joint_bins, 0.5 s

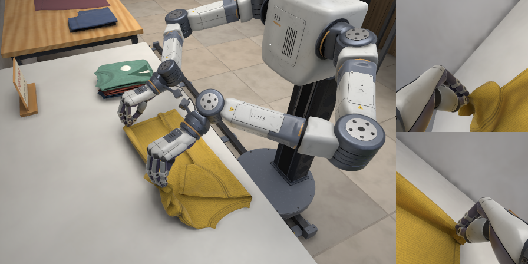R joints 73 29 -89 94 12 -60 81, 688 -57 56, 43 5 -90, 90 9 43, 0, tips 13 41 125, 20 47 124, 4 52 126, -12 47 122, -28 49 109. L joints 76 48 -79 99 25 -69 58, 689 266 122, 33 26 -91, -94 0 -34, 0, tips 14 -38 125, 21 -50 126, 5 -49 126, -12 -47 122, -28 -49 109. Torso joints 616. Base. Camera 795 717 685, -32 -67 -67, -90 43 0

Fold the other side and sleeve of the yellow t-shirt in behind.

130 126 129 123 135 130 124 0 128 128 128 128 128 128 128 128 128 128 128 128 128 128 128 133 126 123 114 140 145 115 1 128 128 128 128 128 128 128 128 128 128 128 128 128 128 128 127 128 128 128
